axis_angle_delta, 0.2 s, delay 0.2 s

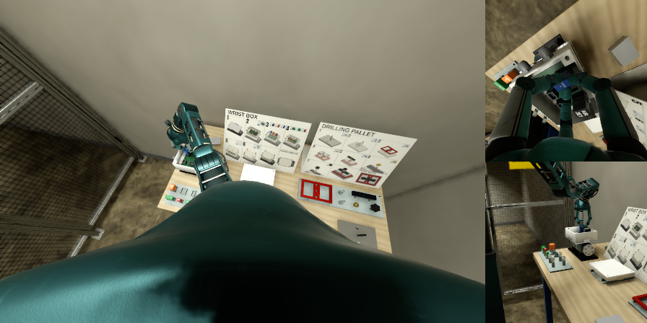R 523 288 148, 0 1 -100, 29 -96 -1, 11, tips 0 -15 151, 11 6 151, -12 7 151. Base. Camera 89 -1 853, 45 1 -89, 1 -100 0

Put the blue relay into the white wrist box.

position: 0.0 0.0 -1.2; rotation: -0.93 0.36 0.08 0.3; gripper: 1.8; thumb: 0.0 2.5 -1.5; index: -2.9 -1.7 -2.3; middle: 3.0 -2.0 -2.5
